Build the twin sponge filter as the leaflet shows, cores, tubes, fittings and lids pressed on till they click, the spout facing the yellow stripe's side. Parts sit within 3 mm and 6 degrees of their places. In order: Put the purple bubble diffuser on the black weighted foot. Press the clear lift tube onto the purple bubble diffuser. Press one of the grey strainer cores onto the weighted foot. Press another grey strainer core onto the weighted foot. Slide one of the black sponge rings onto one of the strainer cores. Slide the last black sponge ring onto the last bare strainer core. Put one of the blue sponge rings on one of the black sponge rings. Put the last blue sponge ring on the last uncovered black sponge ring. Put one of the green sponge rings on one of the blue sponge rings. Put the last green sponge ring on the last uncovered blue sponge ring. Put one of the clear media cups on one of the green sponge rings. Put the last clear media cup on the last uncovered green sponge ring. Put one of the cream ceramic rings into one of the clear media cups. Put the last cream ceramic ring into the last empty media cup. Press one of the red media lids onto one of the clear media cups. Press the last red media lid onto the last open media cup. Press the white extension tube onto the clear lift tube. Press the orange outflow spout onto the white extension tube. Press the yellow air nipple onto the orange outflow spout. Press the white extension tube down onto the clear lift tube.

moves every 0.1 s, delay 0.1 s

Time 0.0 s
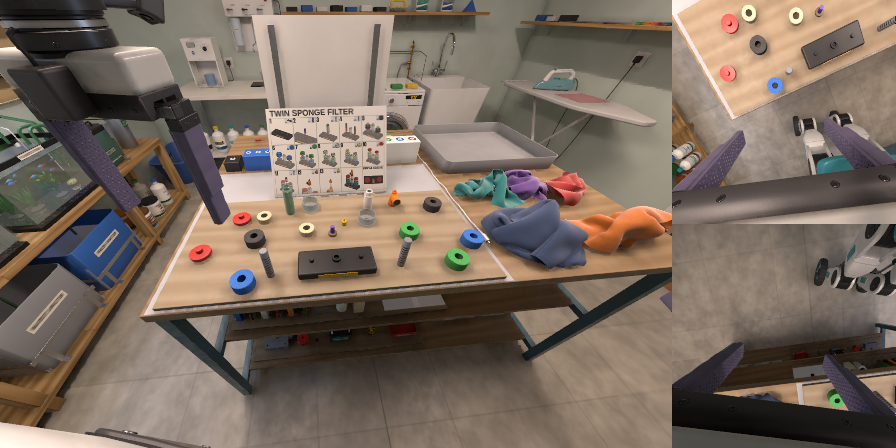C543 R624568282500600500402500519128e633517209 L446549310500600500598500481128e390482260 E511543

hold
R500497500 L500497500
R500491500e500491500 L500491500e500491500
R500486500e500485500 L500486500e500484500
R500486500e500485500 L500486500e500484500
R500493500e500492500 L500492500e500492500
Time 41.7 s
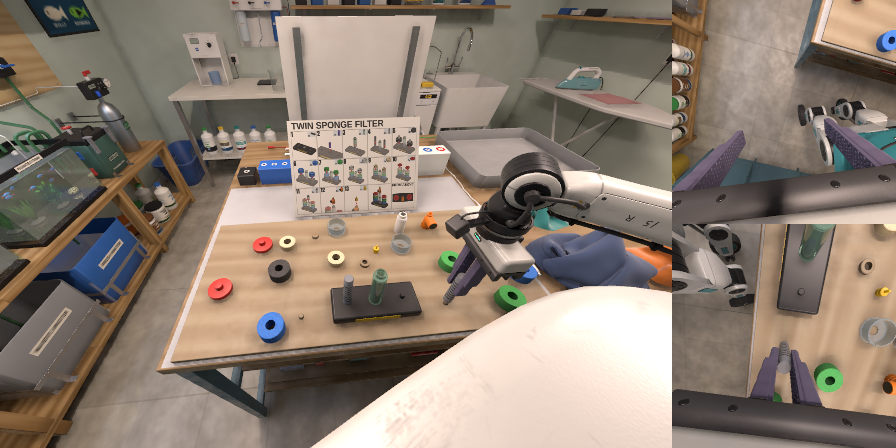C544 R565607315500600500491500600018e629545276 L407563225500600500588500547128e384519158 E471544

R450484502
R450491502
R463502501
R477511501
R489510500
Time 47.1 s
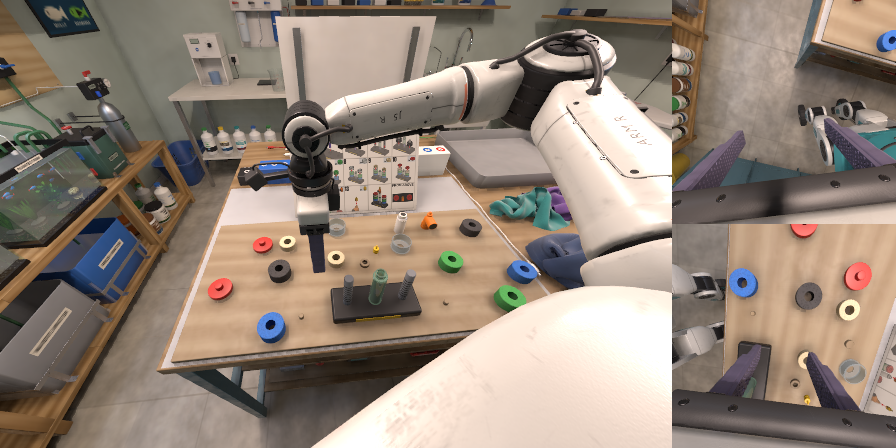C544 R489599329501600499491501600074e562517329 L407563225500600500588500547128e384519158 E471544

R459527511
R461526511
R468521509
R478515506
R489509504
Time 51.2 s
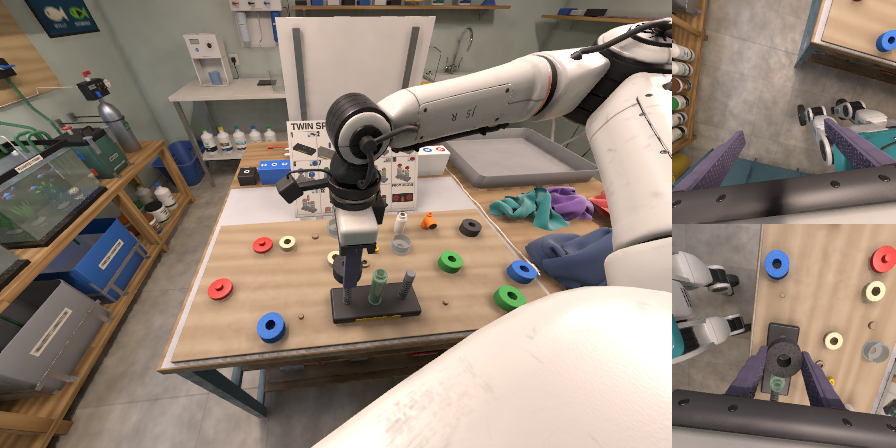C544 R506591314499600500491500600053e580515325 L407563226500600500588500547128e384520158 E471544

hold
hold
R500503500
R500506501
R500509500
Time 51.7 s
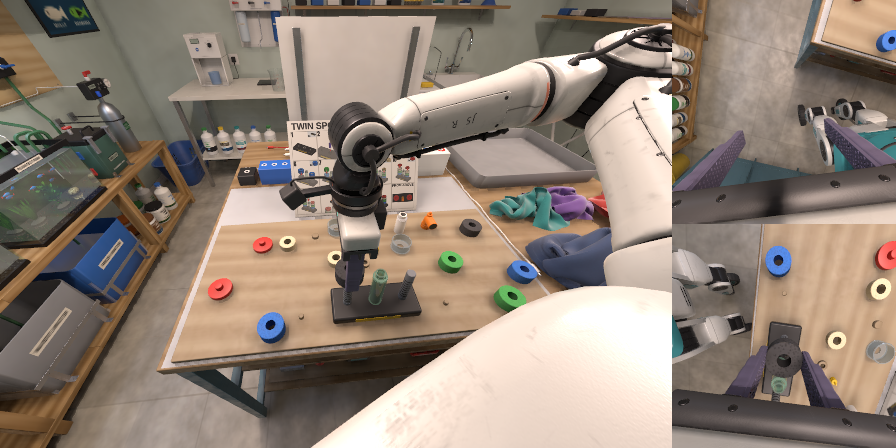C544 R507594313500600500491500600053e581515325 L407563225500600500588500547128e384519158 E471544

R500511500
R500519500
R500528500e496508503
R500536500
R500538500
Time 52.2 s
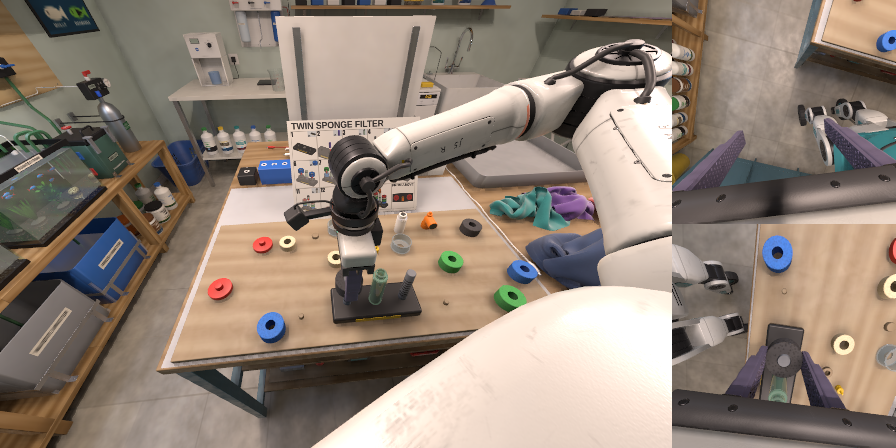C544 R507605313500600500491500600053e579518326 L407563225500600500588500547128e384519158 E471544

R500534500
R500527500501500501521
R500516500
R500506500
hold
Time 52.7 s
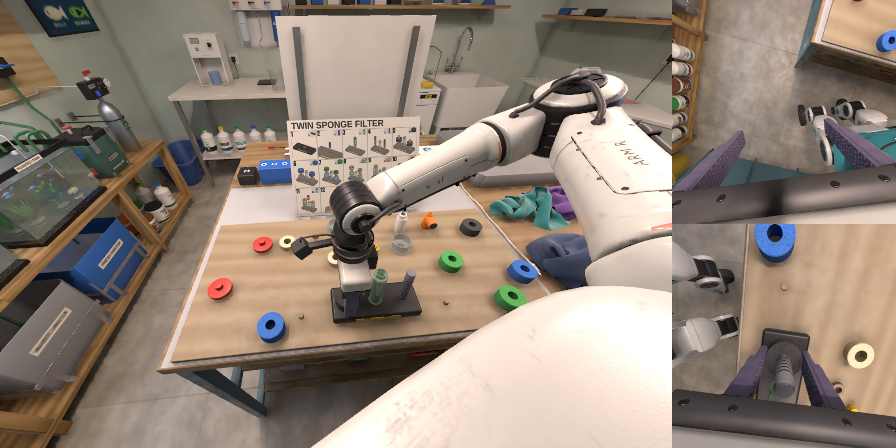C544 R507619313500600500491500600054e576526328 L407563225500600500588500547128e384519158 E471544

R500500500
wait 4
R500486500
R501471501
R505461503e514482493
R511456507e519479489
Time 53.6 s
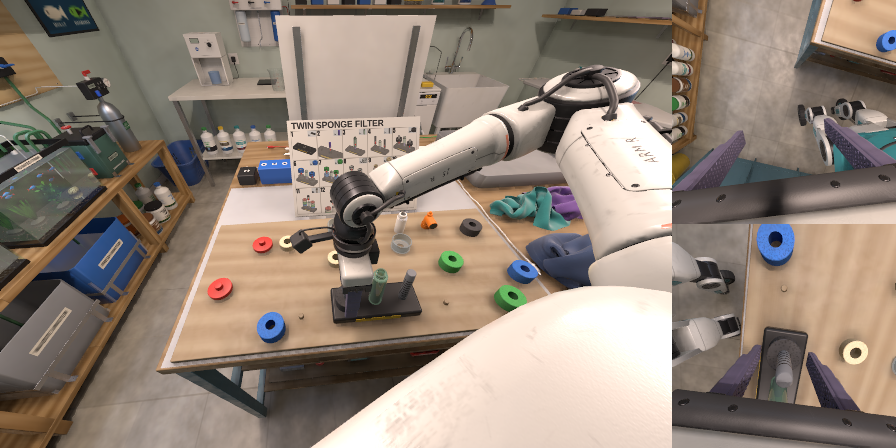C544 R507615313500600501491499600074e578524327 L407563225500600500588500547128e384519158 E471544

R518456512e527485486
R526461516
R534474521
R539487525
R542497527
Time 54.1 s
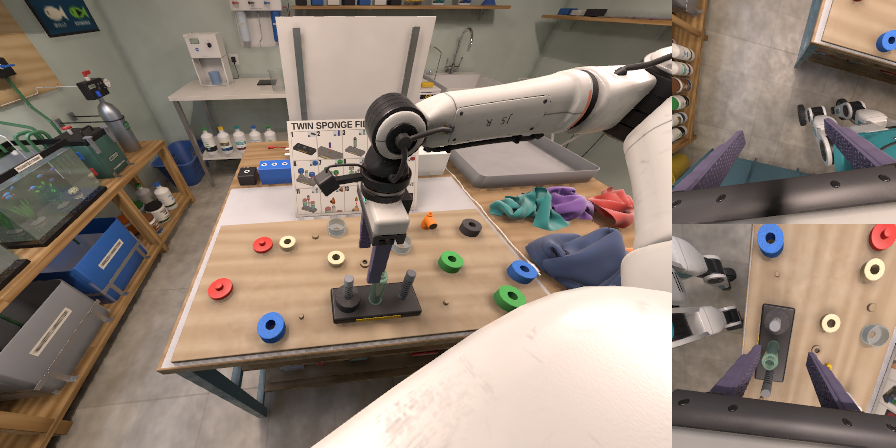C544 R517593319499600501490499600074e595519319 L407563226500600500588500547128e384519158 E471544

R544504528
R544509527
R543512527
R542513527
R542514527
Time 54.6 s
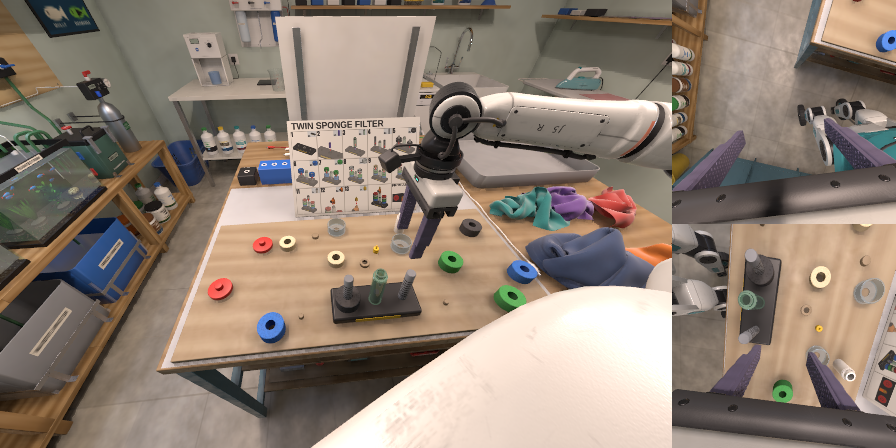C544 R540593334499600500490500600074e613529306 L407563226500600500588500547128e384519158 E471544

R542514527
R542514527
R542514526
R542514526
R542514526
